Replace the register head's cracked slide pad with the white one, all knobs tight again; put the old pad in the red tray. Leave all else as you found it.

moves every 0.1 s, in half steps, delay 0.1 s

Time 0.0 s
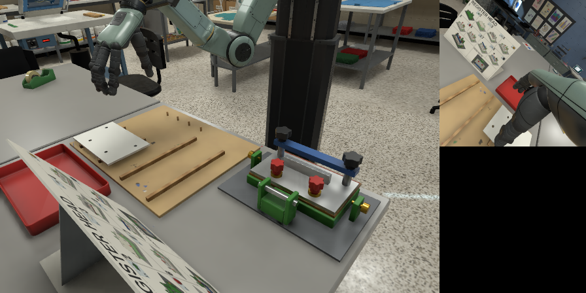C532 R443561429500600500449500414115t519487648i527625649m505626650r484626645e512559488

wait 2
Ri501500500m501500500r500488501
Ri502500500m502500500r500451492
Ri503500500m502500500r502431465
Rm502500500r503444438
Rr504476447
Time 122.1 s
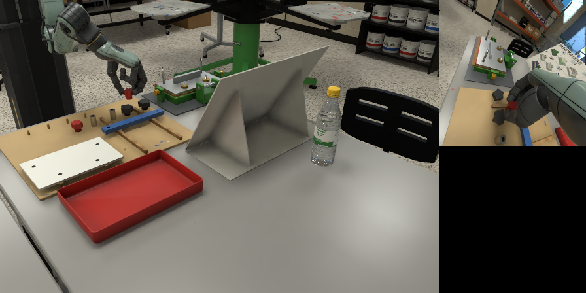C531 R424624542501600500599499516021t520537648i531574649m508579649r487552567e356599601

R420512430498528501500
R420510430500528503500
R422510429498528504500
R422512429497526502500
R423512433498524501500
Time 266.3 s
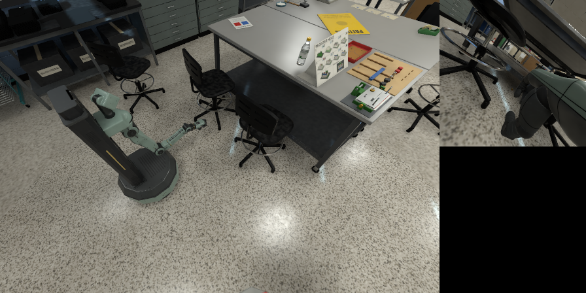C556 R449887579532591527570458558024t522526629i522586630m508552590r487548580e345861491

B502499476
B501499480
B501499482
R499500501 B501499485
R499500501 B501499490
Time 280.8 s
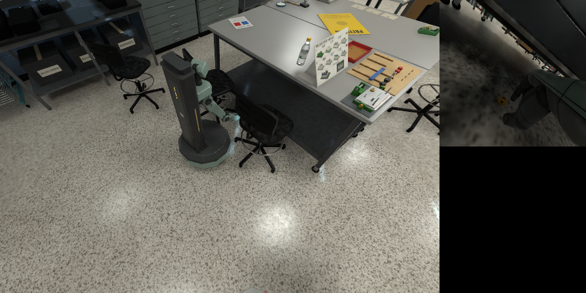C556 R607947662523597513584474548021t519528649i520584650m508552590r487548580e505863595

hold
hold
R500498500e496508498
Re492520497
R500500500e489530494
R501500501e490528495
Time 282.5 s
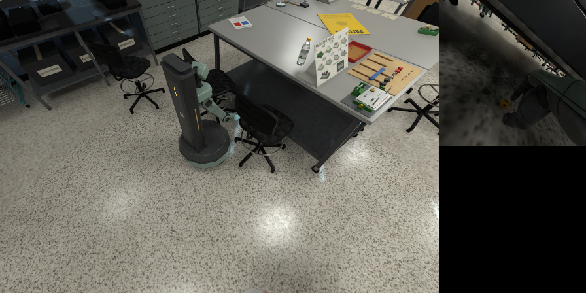C556 R608948666519597511586478546021t519528649i520584650m508552590r487548580e508865599

R509510513
R508514509
R508516506
R506516503
R506512503
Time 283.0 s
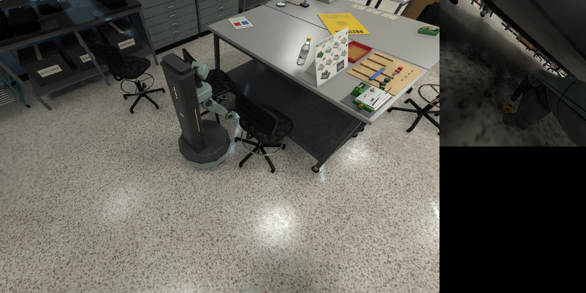C556 R611951669520597511586478546021t519528649i520584650m508552590r487548580e513861603

R504510502
R503508500
hold
R500502500
hold
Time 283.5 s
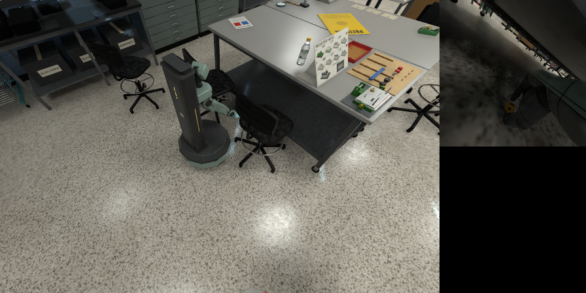C556 R612954670520597511586477546021t519528649i520584650m508552590r487548580e518856606

hold
hold
R500502500
R500504500t500503500i500497500
Rt500506500i501493500
hold
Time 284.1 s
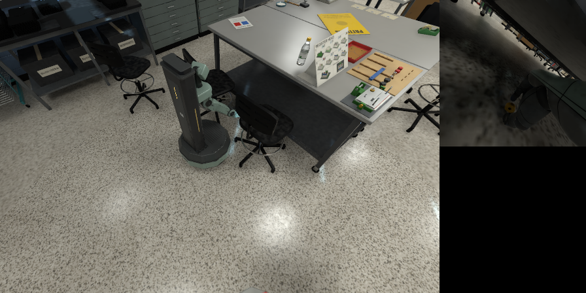C556 R612954670520597511586477546021t519528649i520583650m508552590r487548580e519855606

Rt501509499i501493500
R500504497t501510499i501494500
R500504497i501494500
Rt500506500i500494500
Rt499505500i500494500
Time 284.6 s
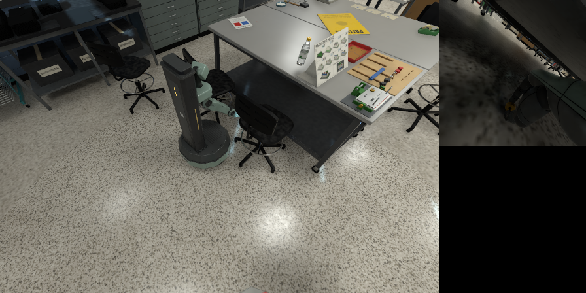C556 R612955670519598511586478546007t520537649i522572651m508552590r487548580e520854607

Rt500505500i501493500
Rt500506500i501493500
Rt500506500i500497500
Rt500504499i500494498
Rt501507497i502490497m500500497r500500497
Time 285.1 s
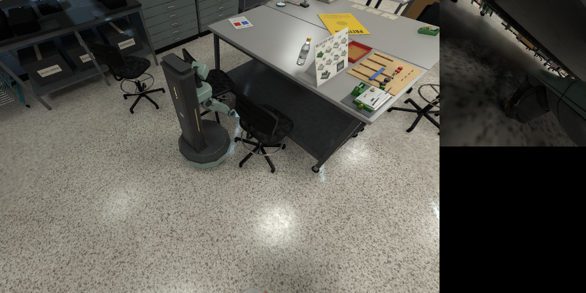C556 R612955670520597511586477546000t519543650i522566651m508552590r487548580e519854607

Rt502511496i503486495m500499496r500500496
Rt502512496m500500496
Rt502513496m500500496r500500497
Rm500500496r500500497
Ri501488496m500500496r500500497
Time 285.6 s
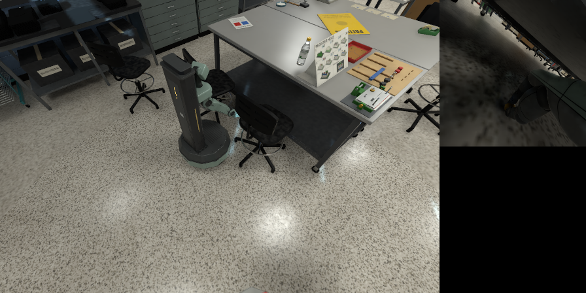C556 R612955669520597511586477546000t519543649i523563650m508552584r487548576e519854607

Rm500500496r500501497
Rm500500496r500501497
R500496500
R497490500m500501497r500501497
R493488498
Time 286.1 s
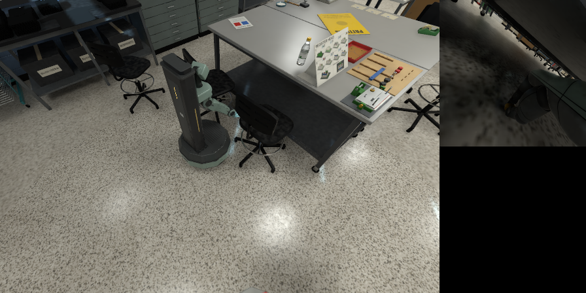C556 R612954669520597511586477546000t519543649i523563651m508552578r487550570e517857605

R492486497
R489482494m500501499r500502499
R483482491
R476486492
R473488494
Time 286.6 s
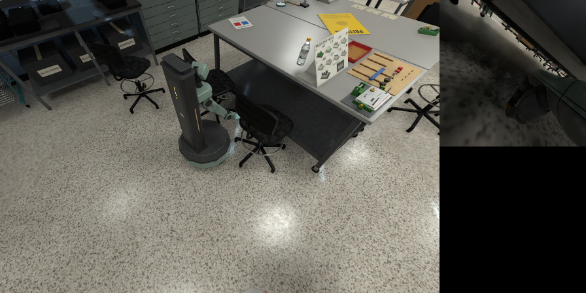C556 R609950668520597511586477546000t519543649i523563651m508554576r487552568e509864600

R475492496
R479496497
R486498499
hold
Rt503513496
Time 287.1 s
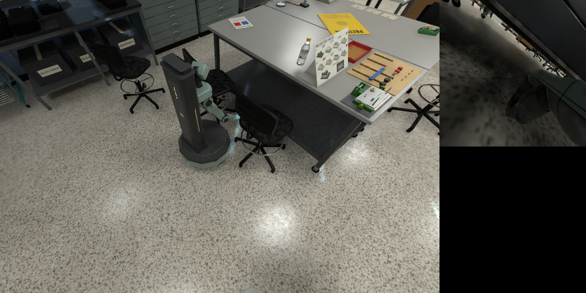C556 R603948667520597511586477546000t519543649i523563651m508554575r487552568e502869596

hold
hold
hold
B493500500
B480500500
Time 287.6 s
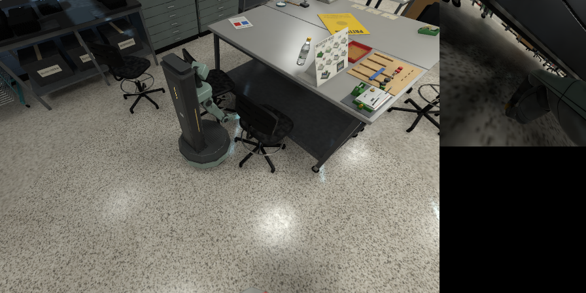C556 R603948667520597511586477546000t519543649i523563651m508554575r487552568e502869596

B467500500
B458500500
B452500500
B449500499
B451500499
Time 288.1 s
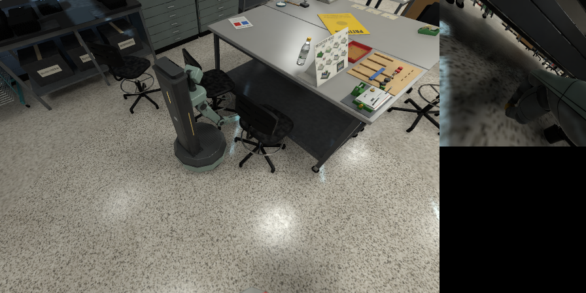C556 R589948654520597511586478546000t519543649i523563651m508554575r487552568e488869583

B457500500
Rt504513496 B466500500
B479500500
B492500500
hold
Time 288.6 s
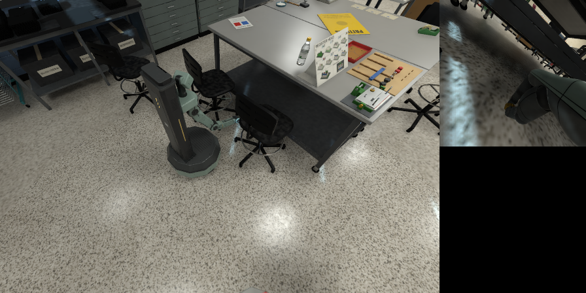C556 R574948640520597511586477546000t520543649i523563651m508554575r487552568e472869569

hold
hold
R500498500
R500492500e500492500
R500480500e500480500
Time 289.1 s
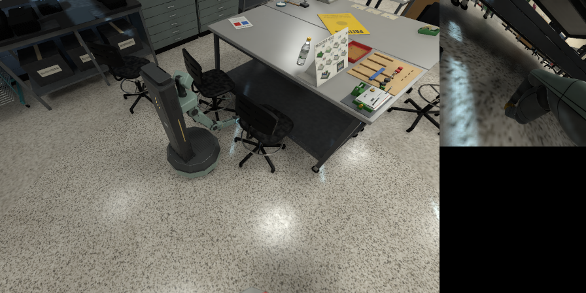C556 R574948640520597511586477546000t520543649i523563651m508554575r487552568e473869569

R500468500e500466500
R500458500e499460499
R500448500e494462497
R500452500e496464498
R500458500e499462499
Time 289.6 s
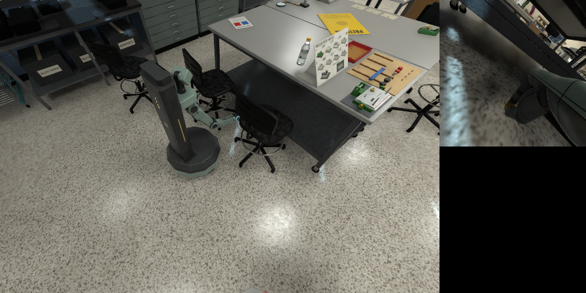C556 R574937640520597511586477546000t520543649i523563651m508554575r487552568e472861569

R500462500e500460500
R500460500e500460500
R500462500e500460500
R500462500e500460500
R500462500e500460500
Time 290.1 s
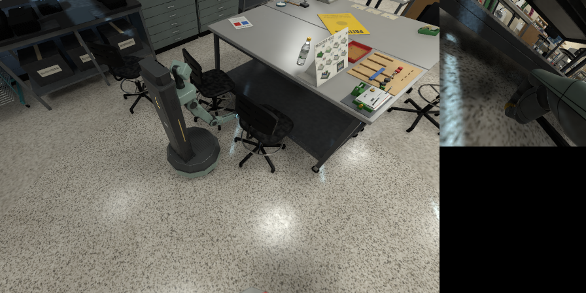C556 R574925640520597511586477546000t520543649i523563651m508554575r487552568e472848569

R500460500e500460500
R500460500e500460500
R500460500e500460500
R500460500e500460500
R500466500e501458501
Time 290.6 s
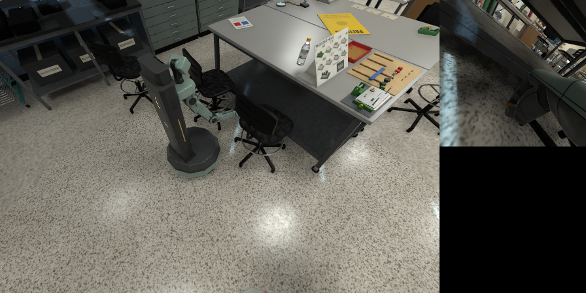C556 R574914640520597511586477546000t520543649i523563651m508554575r487552568e472837569

R500476500e506460503
hold
hold
hold
hold
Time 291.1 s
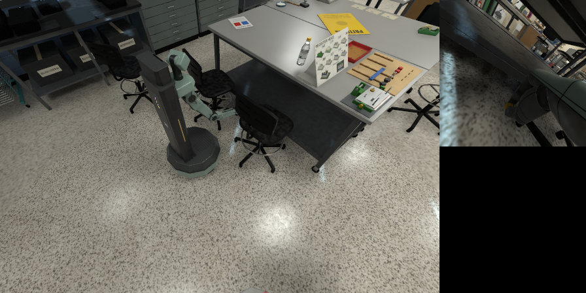C556 R574911640520597511586477546000t520543649i523563651m508554575r487552568e473832569

hold
hold
B496500500
B490500500
B483500500
B476500500
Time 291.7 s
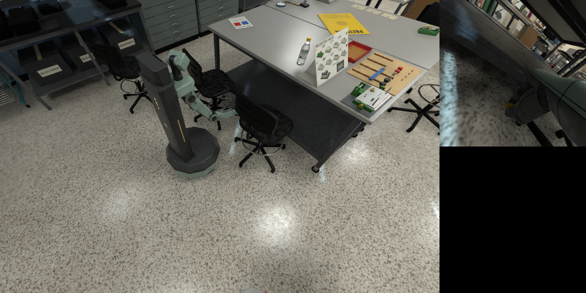C556 R572911639520597511586478546000t520543649i523563651m508554575r487552568e471832568

B469500500
B463500500
B457500500
B452500500
B448500500
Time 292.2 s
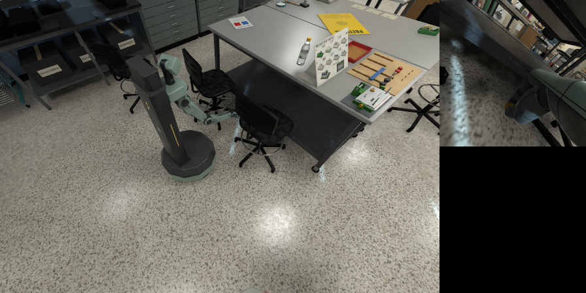C556 R559911626520597511586478546000t520543649i523563651m508554575r487552568e458832555

B444500500
B441500500
B439500501
B438500501
B438500500
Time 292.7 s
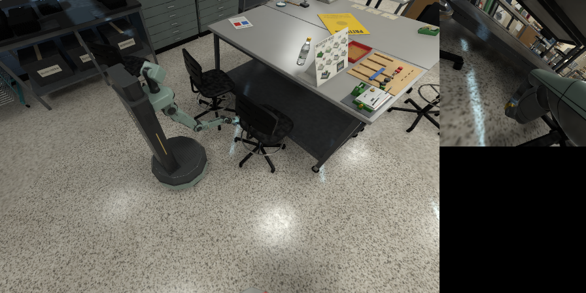C556 R533911603520597511586477546000t520543649i523563651m508554575r487552568e430832529

B438500500
B439500500
B442500500
B445500500
B449500500
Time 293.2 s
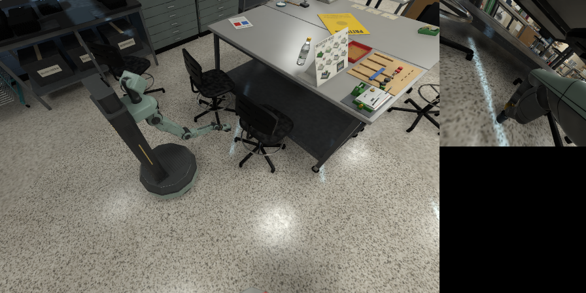C556 R511910582520597511586477546000t520543649i523563651m508554575r487552568e410832511

B454500500
B459500500
B465500501
B472500501
B478500500
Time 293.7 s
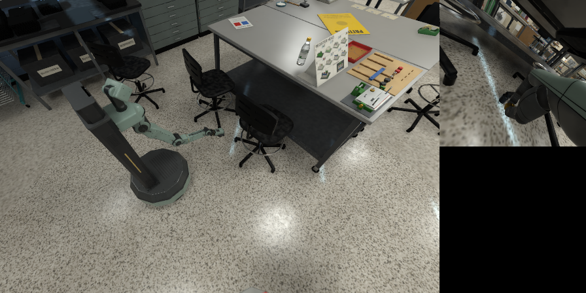C556 R492910564520597511586477546000t520543649i523563651m508554575r487552568e390832492

B485500500
B493500500
B498500501
B500500503
B500500507
